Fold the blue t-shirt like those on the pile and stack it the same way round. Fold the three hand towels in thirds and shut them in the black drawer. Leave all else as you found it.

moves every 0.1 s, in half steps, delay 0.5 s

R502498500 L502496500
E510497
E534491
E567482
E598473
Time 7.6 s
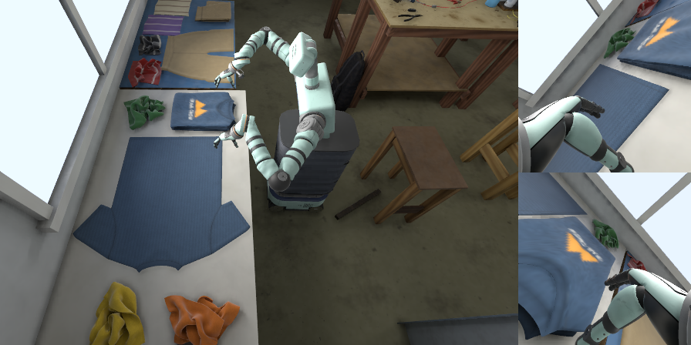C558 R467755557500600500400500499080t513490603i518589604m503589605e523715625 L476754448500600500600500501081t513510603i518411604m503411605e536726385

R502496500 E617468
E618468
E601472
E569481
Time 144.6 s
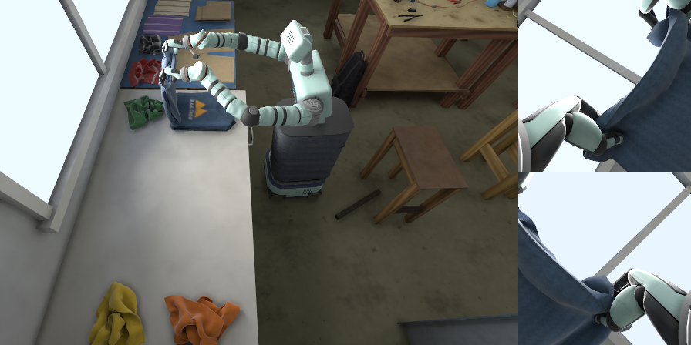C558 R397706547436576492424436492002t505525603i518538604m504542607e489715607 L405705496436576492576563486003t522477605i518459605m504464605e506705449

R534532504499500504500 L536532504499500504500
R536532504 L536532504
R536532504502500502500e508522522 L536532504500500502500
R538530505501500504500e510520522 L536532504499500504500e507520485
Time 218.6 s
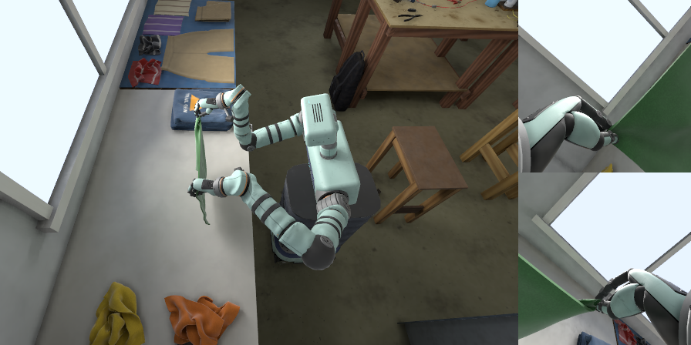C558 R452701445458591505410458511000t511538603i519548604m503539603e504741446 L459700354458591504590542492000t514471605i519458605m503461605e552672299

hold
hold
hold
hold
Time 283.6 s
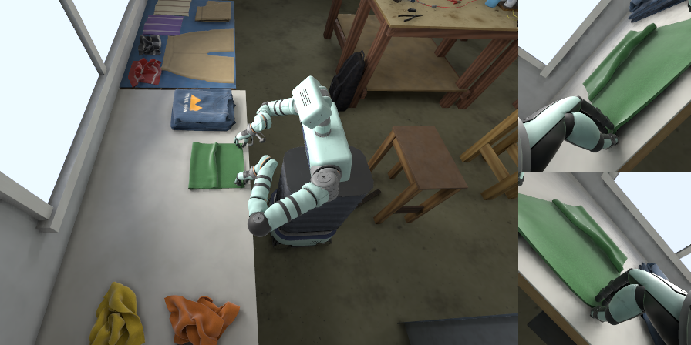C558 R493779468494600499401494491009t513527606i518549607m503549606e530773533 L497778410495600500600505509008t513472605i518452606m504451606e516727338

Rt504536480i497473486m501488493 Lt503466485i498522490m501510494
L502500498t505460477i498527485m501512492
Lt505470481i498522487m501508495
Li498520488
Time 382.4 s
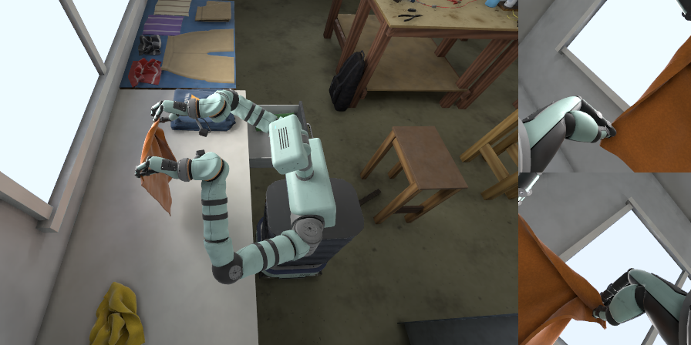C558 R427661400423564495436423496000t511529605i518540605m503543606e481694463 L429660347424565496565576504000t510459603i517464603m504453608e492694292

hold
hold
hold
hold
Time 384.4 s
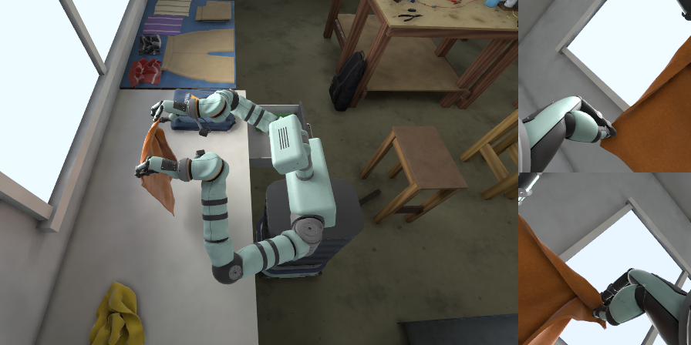C558 R427661400423564495436423496000t511529605i518540605m503543606e481694463 L429660347424565496565576504000t510459603i517464603m504453608e492694292

R512502499506506472500 L514504503501500480500
R512502499506506472500 L514504503501498478500
R512500501506506472500 L516502503501498478500
R514500501506506472500 L516502503501500478500
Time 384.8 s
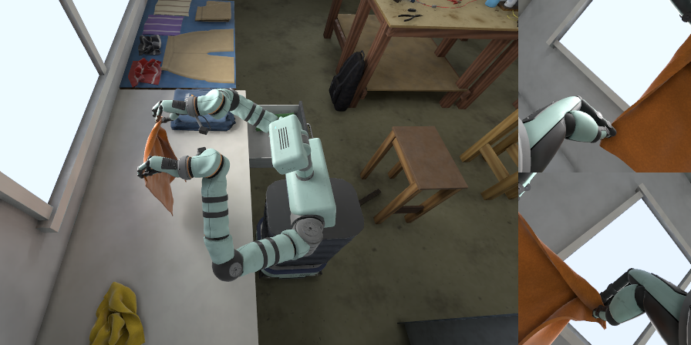C558 R428662400433574499426433496000t511529605i518540605m503543606e482690459 L431661348431573496573569504000t510459603i517464603m504453608e492691294

R514502499506508472500 L514502503501500480500
R514502499506508472500 L514502503501500480500
R512500499506506472500 L514502503501500480500
R512500499504506474500 L514502503501500480500
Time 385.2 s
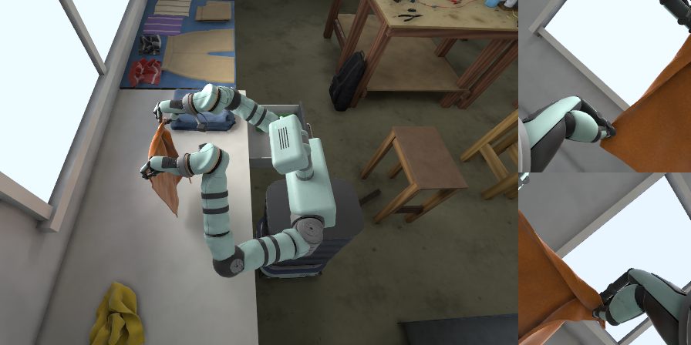C558 R431663399452588506412452498000t511528605i518540605m503543606e484682453 L434663348445583496583555506000t510459603i517464603m504453608e493687297

R512500501504506476500e519470477 L514502503501500482500
R512500501505506478500e521470477 L512502503503500484500
R512500501505506480500e520474475 L512500503503500484500
R512500499503504482500 L512500503501500486500
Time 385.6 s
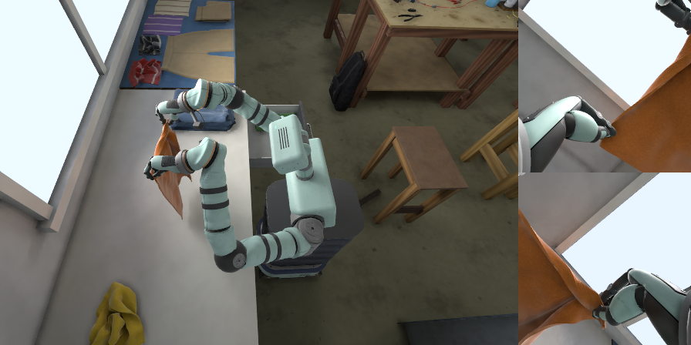C558 R434664399470595512405469501000t511528605i518540605m503543606e486677448 L437664349457590497590543506000t510458603i517464603m504453608e494684298

R508498501501502490500
L506498500500500498500
R504496502500500500500 L504498500
hold
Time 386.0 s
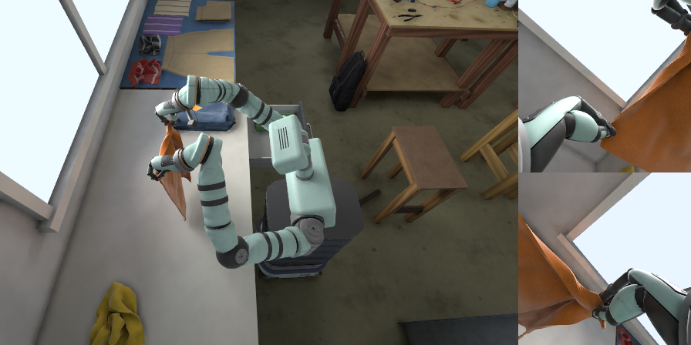C558 R436665399489598516401488505000t511528605i518540605m503543606e491670443 L439665350470595498595530506000t510458603i517464603m504453608e495680300

R504498500
hold
hold
hold
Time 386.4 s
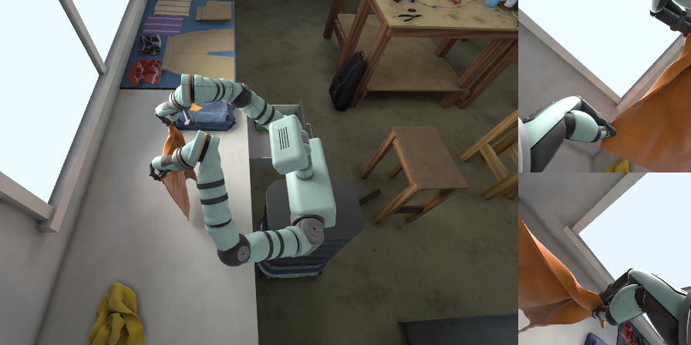C558 R437665399498598518400497507001t511528605i518540605m503543606e493667440 L441666350476597499597524507000t510458603i517464603m504453608e496678301

hold
hold
R504498502 L502496502
hold
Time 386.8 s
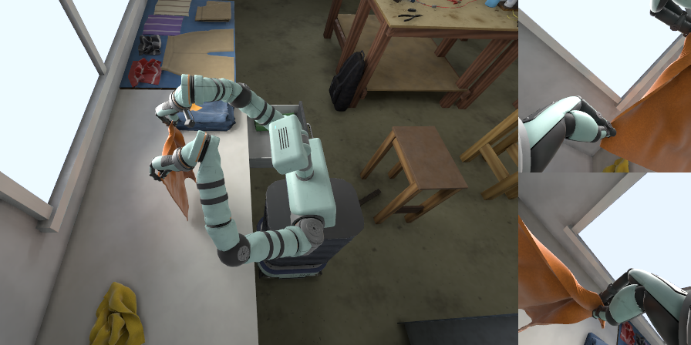C558 R438665399498598518400497507001t511528605i518540605m503543606e493667440 L441666350476597499597524507000t510458603i517464603m504453608e496678301

R504498502
hold
hold
hold
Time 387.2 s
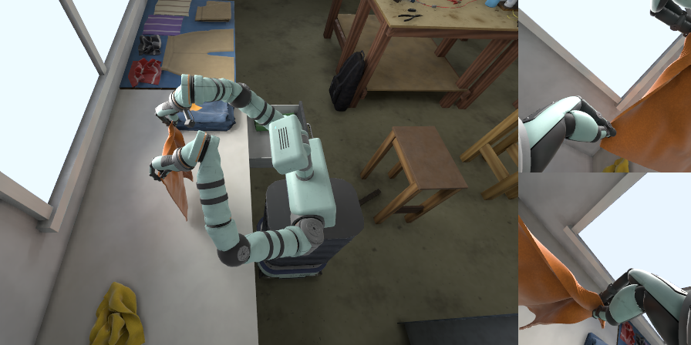C558 R437665399498598518400497507001t511528605i518540605m503543606e493667440 L441666350476597499597524507000t510458603i517464603m504453608e496678301

hold
hold
hold
hold
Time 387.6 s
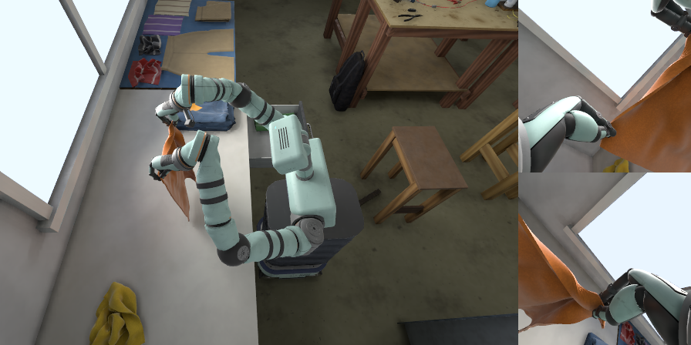C558 R437665399498598518400496507001t511528605i518540605m503543606e493667441 L440666350476597499597524507000t510458603i517465603m504453608e496678301

hold
hold
hold
hold
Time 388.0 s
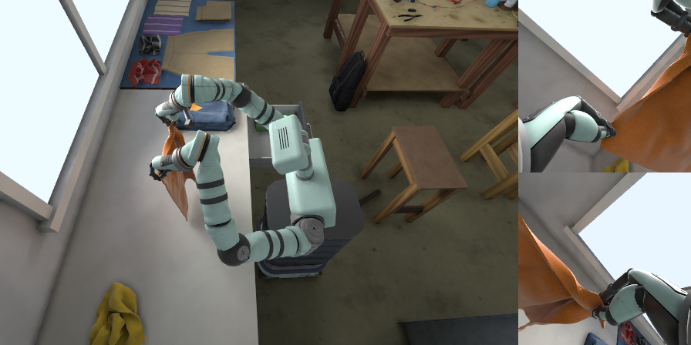C558 R437665399498598518400496507001t511528605i518540605m503543606e493667441 L440666350476597499597524507000t510458603i517465603m504453608e496678301

hold
hold
hold
hold
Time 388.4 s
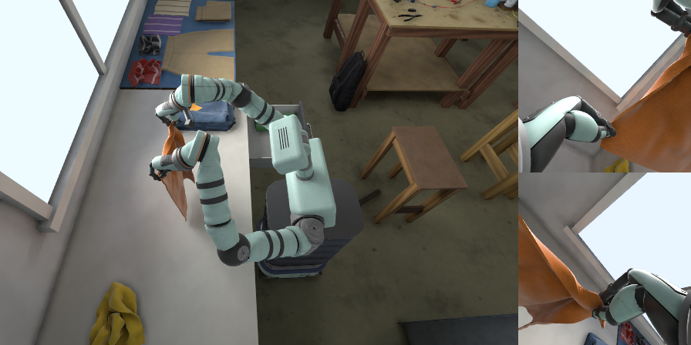C558 R437665399498598518400496507000t511528605i518540605m503543606e493667441 L440666350476597499597524507000t510458603i517465603m504453608e496678301

hold
hold
hold
hold
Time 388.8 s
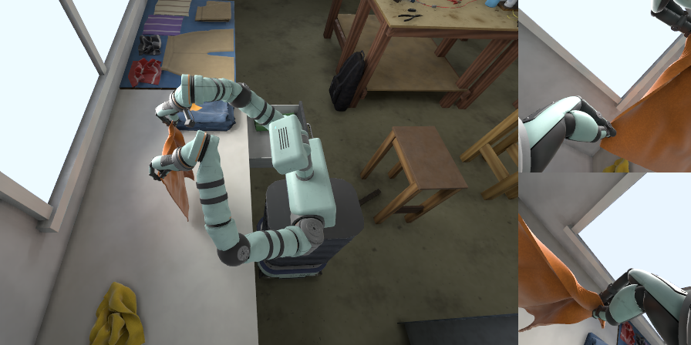C558 R437665399498598518400496507000t511528605i518540605m503543606e493667441 L440666350476597499597524507000t510458603i517465603m504453608e496678301

hold
hold
hold
hold
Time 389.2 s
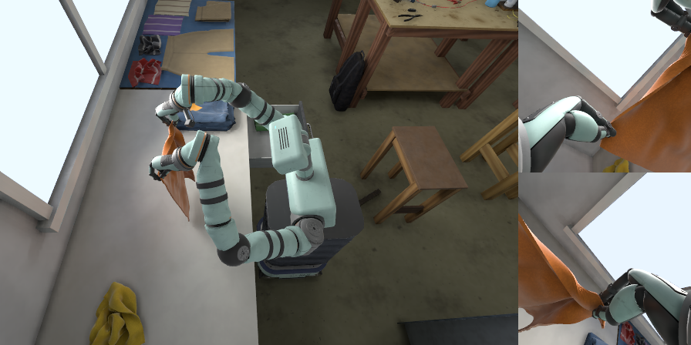C558 R437665399498598518400496507000t511528605i518540605m503543606e493667441 L440666350476597499597524507000t510458603i517465603m504453608e496678301

hold
hold
hold
hold
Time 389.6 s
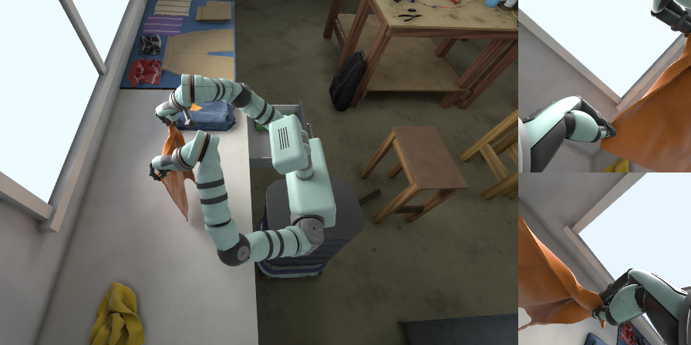C558 R437665399498598518400496507000t511528605i518540605m503543606e493667441 L440666350476597499597524507000t510458603i517465603m504453608e496678301

hold
hold
hold
hold
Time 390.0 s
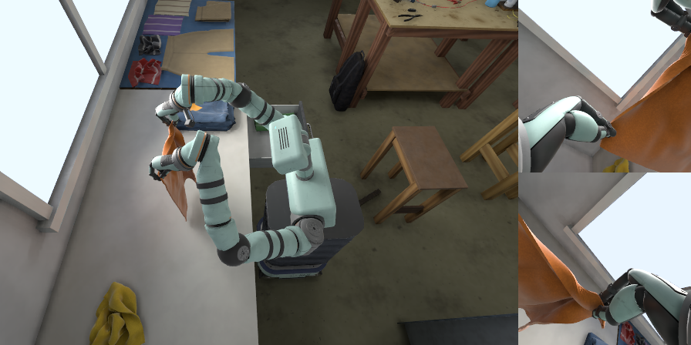C558 R437665399498598518400496507000t511528605i518540605m503543606e493667441 L440666350476597499597524507000t510458603i517465603m504453608e496678301

hold
hold
hold
hold
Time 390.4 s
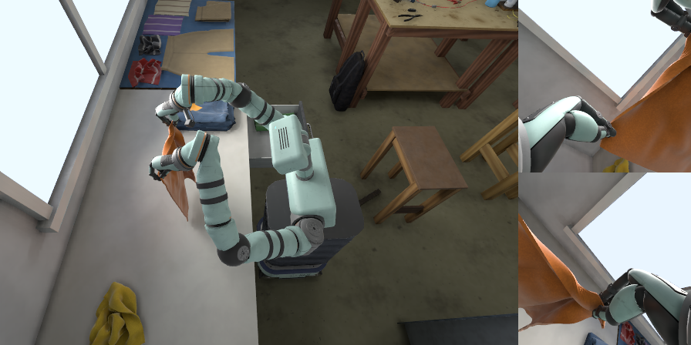C558 R437665399498598518400496507000t511528605i518540605m503543606e493667441 L440666350476597499597524507000t510458603i517465603m504453608e496678301

hold
R502496500498492502500 L502498500500498500500
R500496500498482504500 L502496500500498502500
R498498502498478504500 L502496502500498504500
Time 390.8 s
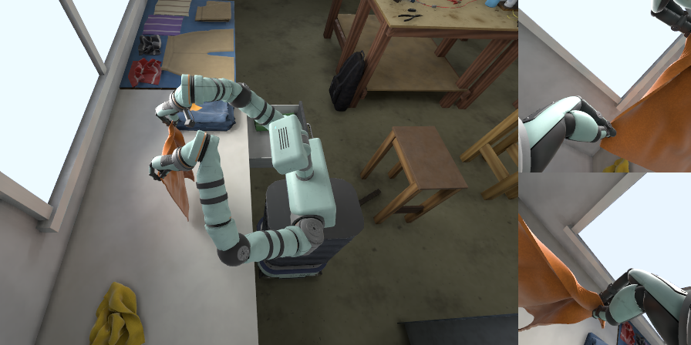C558 R437665399498598518400496507000t511528605i518540605m503543606e493667441 L440666350476597499597524507000t510458603i517465603m504453608e496678301

R498498502498478504500
R498496502496476506500 L502498502500498502500
R498496502496474506500 L502498500500498504500
R496498502496474506500 L502496500498498504500
R496498502496472506500 L502496498498498504500
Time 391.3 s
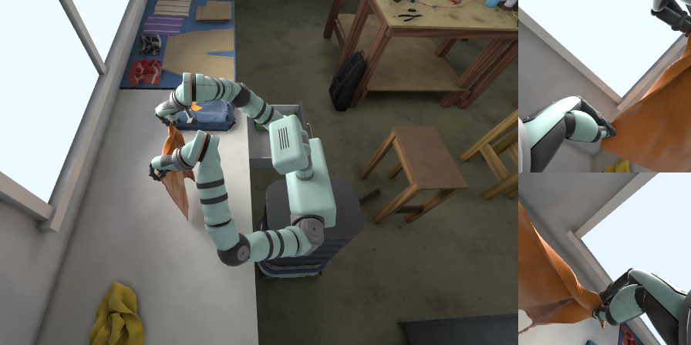C558 R437665399495599516400495498001t511528605i518540605m503543606e492668442 L440666350475597499597525508000t510458603i517465603m504453608e496678301

R496496502496472506500 L500496500500496504500
R496496502496472508500 L500498500500496504500
R494496502496472508500 L502498498500498504500
R494496500496472506500 L502498498500498504500
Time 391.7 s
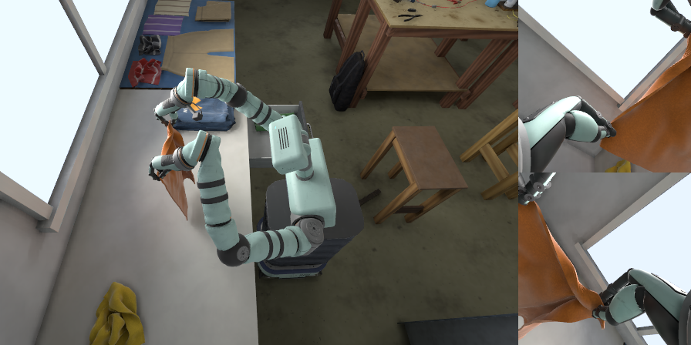C558 R435665399488599512402491480000t511528605i518540605m503542606e489672447 L440666350473596498596527509000t510458603i517465603m504453608e496679301

R496496500498472506500 L502498500500498504500
R496496500498472506500 L502498500500498504500
R496498500496472506500 L502496498500496504500
R496498500496474506500 L502496498500496504500
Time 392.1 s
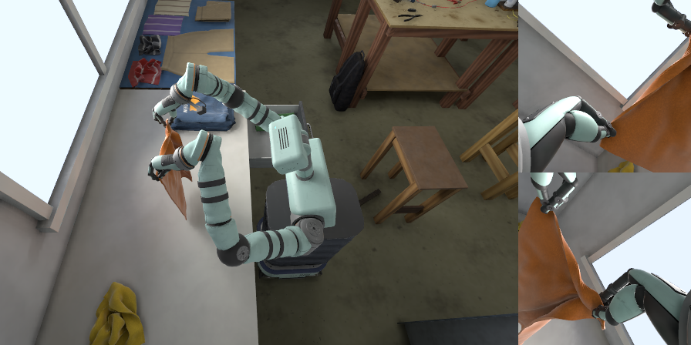C558 R433665399481598505410485460000t511528605i518540605m503542606e486678451 L439666350470595496595530511000t510458603i517465603m504453608e496679301

R496498502496476506500 L502498498500498504500
R496498502498476506500 L502498498500498504500
R496496502498478506500 L502496498500498504500
R498496502498482504500 L502496498
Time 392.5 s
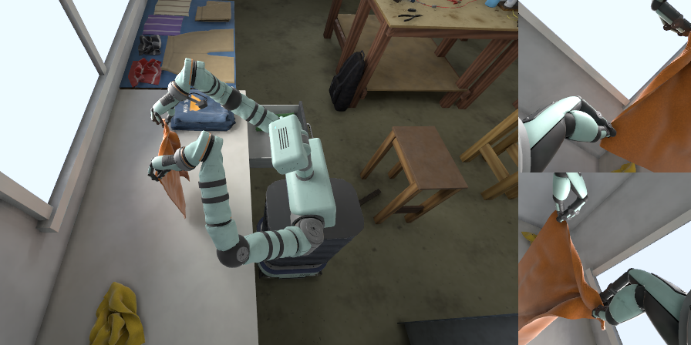C558 R431665399476597499421480442000t511528605i518540605m503542606e484682453 L439666350467594496594533512000t510458603i517465603m504453608e496679300

R500496502498488502500
hold
R504498500
hold
